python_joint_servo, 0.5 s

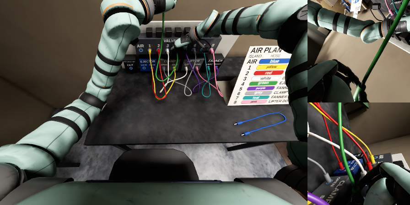R joints 111 42 -126 57 -7 49 53, 671 -126 172, 44 8 -90, -7 100 5, 3, tips 14 28 90, 15 48 92, 6 38 53. L joints 64 11 -18 109 35 -65 -48, 578 -31 425, 100 -4 8, 5 99 -11, 3, tips 15 -27 90, 16 -48 91, 5 -38 53. Torso joints 258. Base. Head 0 52. Camera 125 -1 519, 52 0 -85, 0 -100 0
right.servo_j([1.931, 0.734, -2.205, 1.000, -0.117, 0.847, 0.930])
right.gripper.move(0.003)
right.move_thumb(0.014, 0.028, 0.090)
right.move_index(0.015, 0.048, 0.092)
right.move_middle(0.006, 0.038, 0.053)
left.servo_j([1.112, 0.200, -0.320, 1.911, 0.612, -1.130, -0.844])
left.gripper.move(0.003)
left.move_thumb(0.015, -0.027, 0.090)
left.move_index(0.016, -0.048, 0.091)
left.move_middle(0.005, -0.038, 0.053)
torso.move(0.258)
base.move(0.000, 0.000, 0.000)
head.move(0.001, 0.908)

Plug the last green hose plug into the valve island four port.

right.servo_j([1.931, 0.734, -2.204, 1.002, -0.117, 0.845, 0.930])
right.gripper.move(0.012)
right.move_thumb(0.014, 0.021, 0.090)
right.move_index(0.015, 0.056, 0.091)
right.move_middle(0.006, 0.038, 0.054)
left.gripper.move(0.000)
left.move_thumb(0.016, -0.035, 0.087)
left.move_index(0.017, -0.042, 0.088)
